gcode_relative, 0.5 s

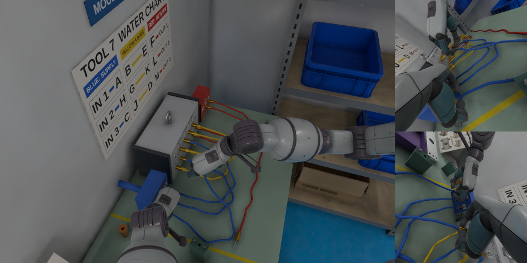R 619 -95 105, 38 -26 -89, 56 83 0, 1, tips 24 41 133, 27 70 136, 9 56 79. L 656 80 43, 28 -4 -96, -23 97 -11, 13, tips 24 -35 134, 25 -83 135, 8 -54 92. Base. Camera 299 428 961, 37 -58 -73, -85 -53 0

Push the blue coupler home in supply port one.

T1 G91 G1 X1.1 Y-0.5 Z0.7 A0.2 B0.7 C1.5 S0.0
T2 G91 G1 X-23.1 Y-5.4 Z51.1 A5.5 B-1.3 C5.9 S12.1
T2 M100 (index) 0.7 3.4 -0.3
